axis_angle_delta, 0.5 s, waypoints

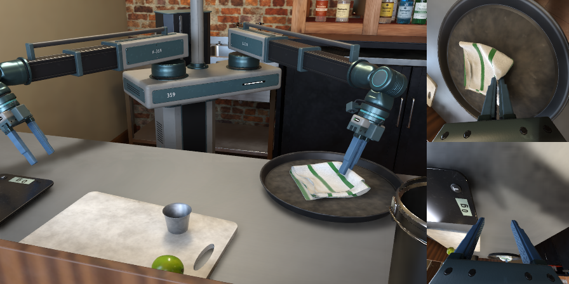R 377 -687 974, 39 39 -84, -71 71 0, 60. L 817 -24 956, -5 -40 -92, 10 91 -40, 4. Camera 1454 -768 1407, -81 45 -38, 49 87 0

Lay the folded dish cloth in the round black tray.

right position: 0.0 0.0 0.0
left position: 0.0 0.2 0.3; rotation: -1.00 -0.08 0.01 1.6; gripper: 2.8
